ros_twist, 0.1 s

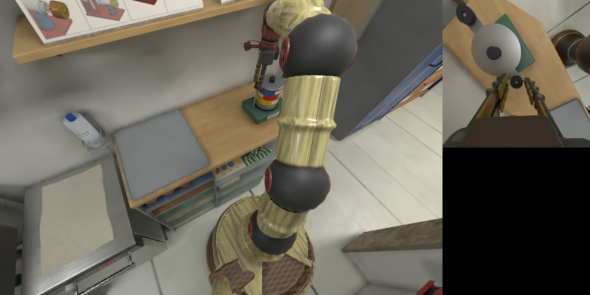R 580 -323 227, 5 0 -100, -85 52 -4, 40. Base. Camera 38 156 775, 47 -24 -85, -46 -89 0

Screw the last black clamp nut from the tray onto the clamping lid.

twist: {linear: {x: 0.000, y: 0.000, z: 0.000}, angular: {x: -0.13, y: -0.03, z: 2.24}}
gripper: {position: 0.040}
cmd_vel: {linear: {x: 0.000, y: 0.000}, angular: {z: 0.00}}
